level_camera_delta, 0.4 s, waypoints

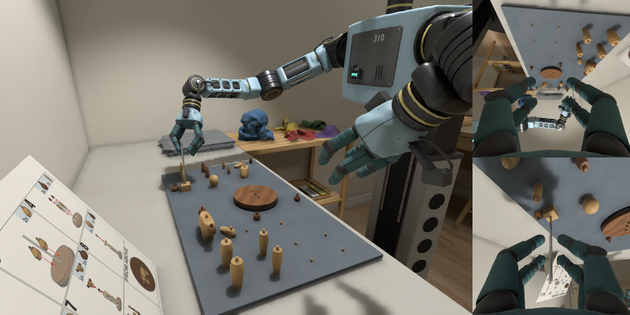R -163 247 775, -9 81 -58, 99 0 -14, 17, tips 19 -17 131, 19 17 131, -19 17 131, -19 -17 131. L 177 159 399, -28 75 60, -91 0 -42, 45, tips 19 30 131, 19 -31 131, -19 -31 131, -19 30 131. Base. Camera 1165, -1 34 94, 100 2 0

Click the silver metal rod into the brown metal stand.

R499502493t500500500i500500500m500500500r500500500 L500500501500500500501t500500500i500500500m500500500r500500500 B500500500
